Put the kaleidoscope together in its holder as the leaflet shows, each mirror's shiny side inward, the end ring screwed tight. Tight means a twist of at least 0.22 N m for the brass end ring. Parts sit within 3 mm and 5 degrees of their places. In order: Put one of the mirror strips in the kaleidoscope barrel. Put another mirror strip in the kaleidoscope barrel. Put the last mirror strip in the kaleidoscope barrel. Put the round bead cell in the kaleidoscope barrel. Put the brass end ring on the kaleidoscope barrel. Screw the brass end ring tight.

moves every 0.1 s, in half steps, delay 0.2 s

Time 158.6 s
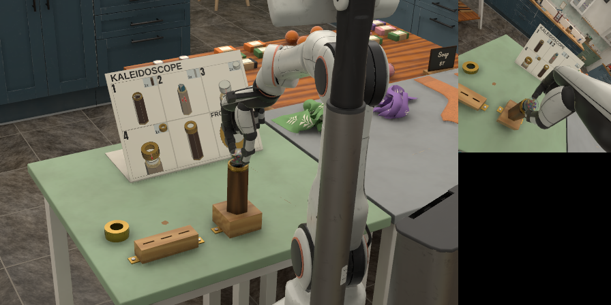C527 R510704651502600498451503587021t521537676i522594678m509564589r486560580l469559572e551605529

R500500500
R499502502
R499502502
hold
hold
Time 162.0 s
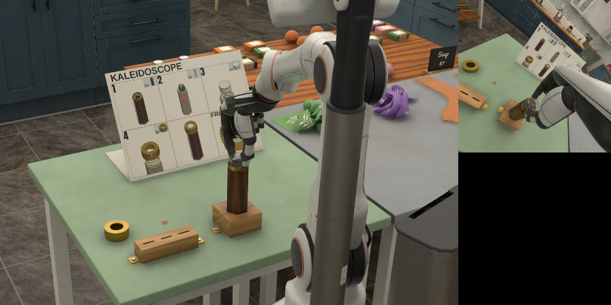C527 R509707651502600498451503587021t521537676i522594678m509564589r486560580l469559572e551605530

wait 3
Rt500505499i500496499
Rt499500500i500499500
Rt500499500i500501500
Rt500498500i500501500
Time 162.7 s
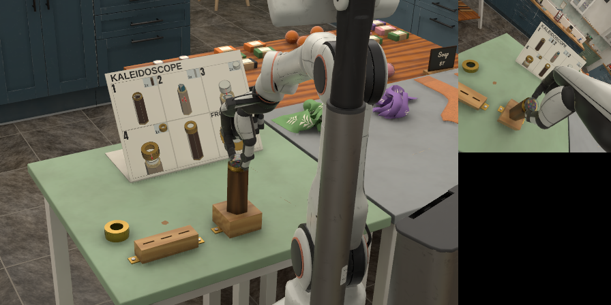C527 R509707651502600498451502587021t521537676i522594678m509564589r486560580l469559572e551605530

Rt500498500i500502500
Rt500497500i500503500
Rt500494500i500507500m500498506r500499502l501498504
Rm500497510r500497509l500498504
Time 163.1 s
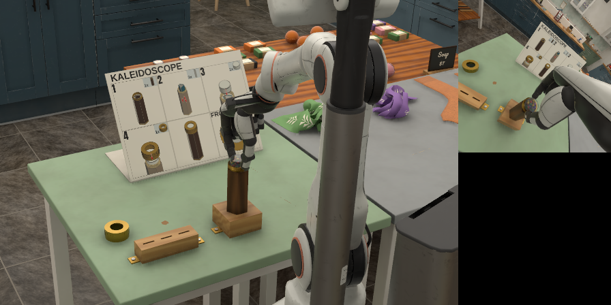C527 R509707651502600498451502587025t521534677i521596678m509564589r486560580l469559572e551605530

Ri500505500m500497511l501498508
Ri500502500m499500509r500499504l501499506
Rm499501506r500500503
Rm500500503r500500503l500500502
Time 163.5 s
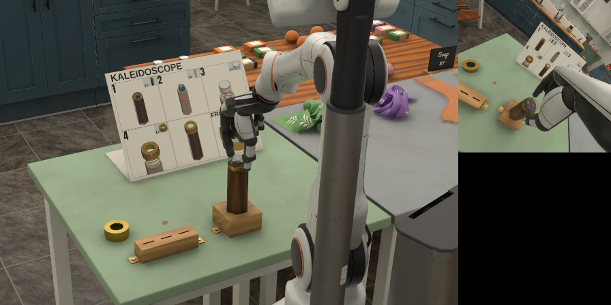C527 R509707651502600498451502587032t521529677i521603678m509561598r486558587l469557577e551605530

Rm500500502l500500503
Rr500500503
Rm500501501r500500503
Rl501499501
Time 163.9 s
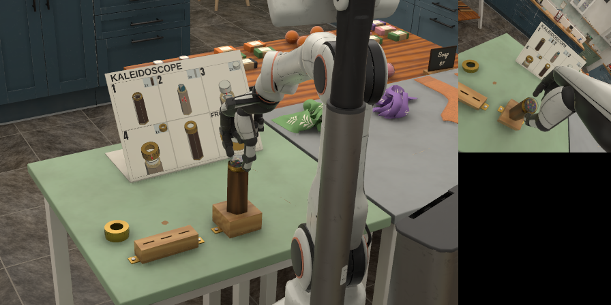C527 R509707651502600498451502587033t521528677i521605678m509561604r486557591l469556583e551605530

hold
R501494498
R501486498
R500476500
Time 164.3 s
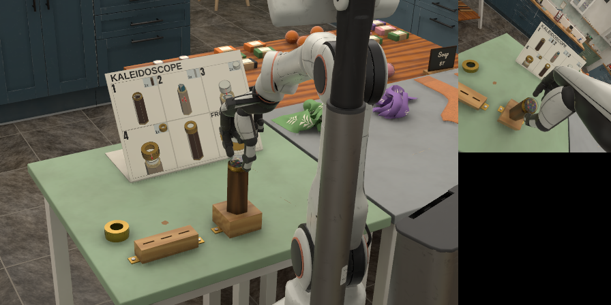C527 R509707651502600498451502587034t521528677i521605678m509562605r486557594l470555585e551605530

R500468500
R496460499498502499500t501498500i500502500
R487454496498504499500
R473460491500506500500t500496500i500504500
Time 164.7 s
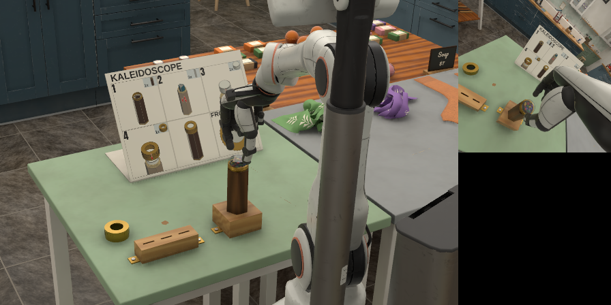C527 R509701651502600498452502587034t521528677i521605678m509562605r486557594l470555585e552605528

R456478487500510500500t500497500
R443492487500514500500t500495500i500504500
R441502488500514500500t500497500
R441506487500514500500t500496500i500504500
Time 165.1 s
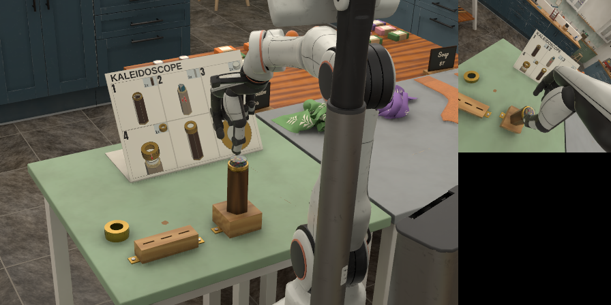C527 R502695649502600498458503591040t521524677i521609678m509562605r486557594l470555585e553606526

R442508485500514500500t500497500
R444510485502514501500t500496500i500504500
R445512488501514503500t500497500
R445516488499514502500t500497500i500503500
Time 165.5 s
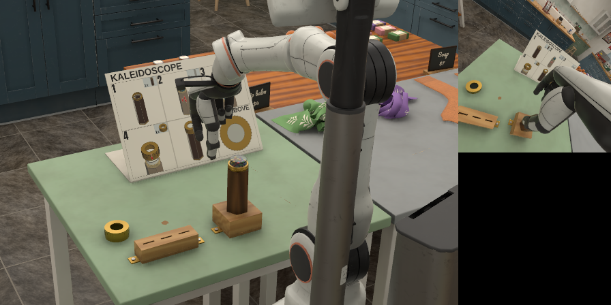C527 R489696646502600498468503595046t521520677i521613678m509562605r486557594l470555585e553605528

R447520488500512500500
R447522488500512500500t500499500i500501500
R448522487499514502500
R445524488499514502500
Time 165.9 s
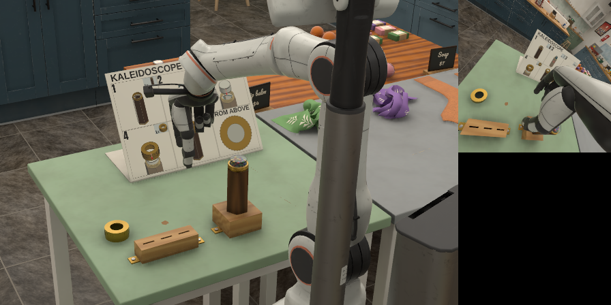C527 R477700644502600498478503598051t521517677i521616678m509562605r486557594l470555585e551605534

R444524490502514501500
R446526490502512501500
R449526489499510502500
R453526490499506502500
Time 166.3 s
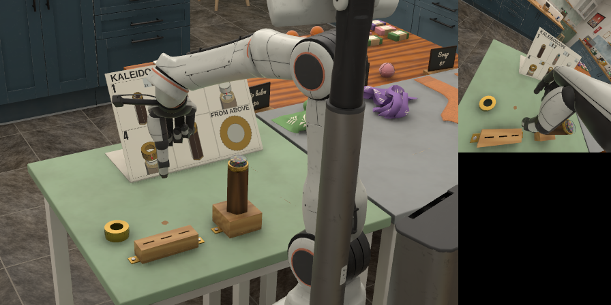C527 R464706642502600498489502599051t521517677i521616678m509562605r486557594l470555585e544606540

R453528490
R453532490
R456534492
R461538491
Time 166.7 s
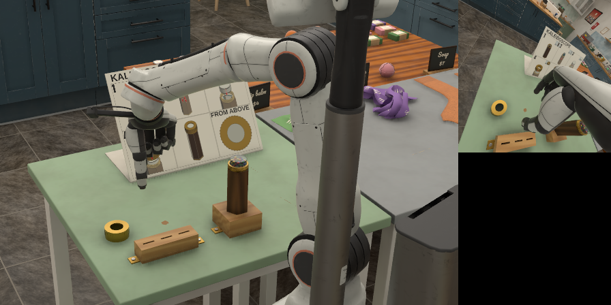C527 R453712641501600498493502600051t521517677i521616678m509562605r486557594l470555585e536607546

R465542490
R469546492
R472548495
R476548496
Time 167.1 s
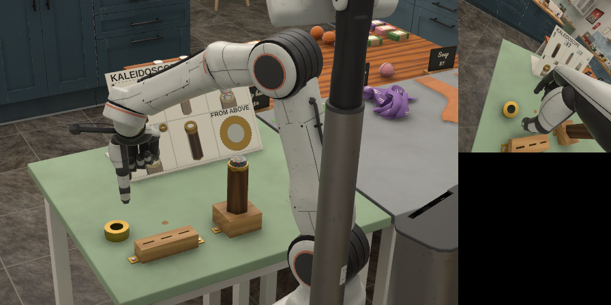C527 R445720639501600498493502600051t521517677i521616678m509562605r486557594l470555585e528610551

R483552494
R491550497
R494544498
R498534499
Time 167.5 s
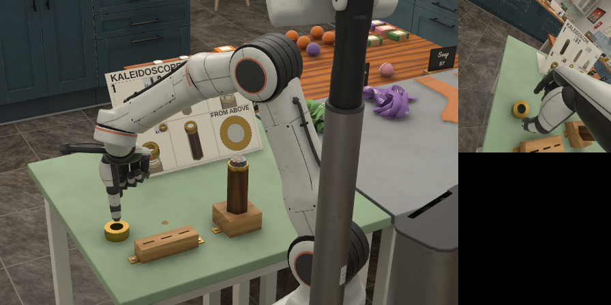C527 R439733638501600497493503600051t521517677i521616678m509562605r486557594l470555585e520613555

R501524498
R503514499
R503504499500500500500
hold
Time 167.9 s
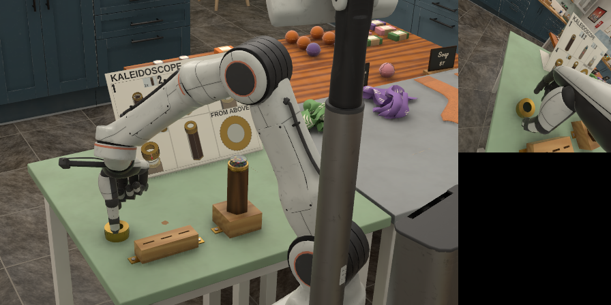C527 R438740638501600498493502600051t521517677i521616678m509562605r486557594l470555585e516615557

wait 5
R504498499
hold
hold
hold
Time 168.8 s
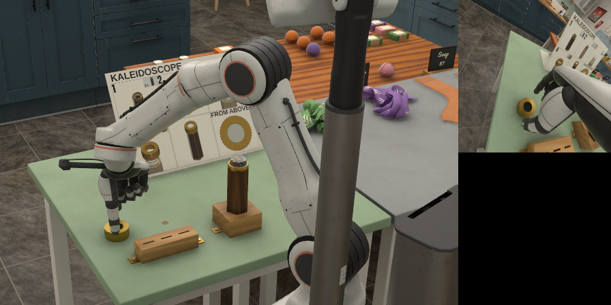C527 R438741638501600498493503600051t521517677i521616678m509562605r486557594l470555585e516616558

R503502499t500501500i500499500
R503506499
R503512499t500505500i500496500m500500499r500500499l500500499
R503516499t500501500i500499500m500500501r499500500l500501500
R503520499m500500501l500500501
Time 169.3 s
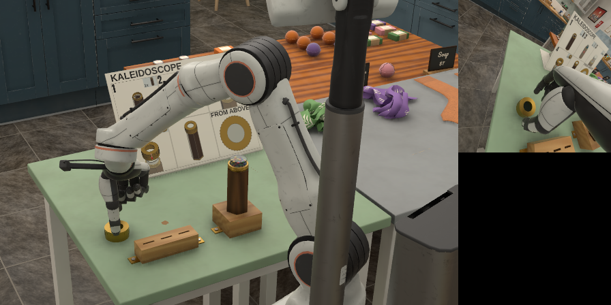C527 R438742638501600498493503600050t521517677i521616678m509562605r486557594l470555585e515616558

R501522498t500499500i499500500r500500501l500500501
R501520498i500499500
R501516498t500501500
R503512499
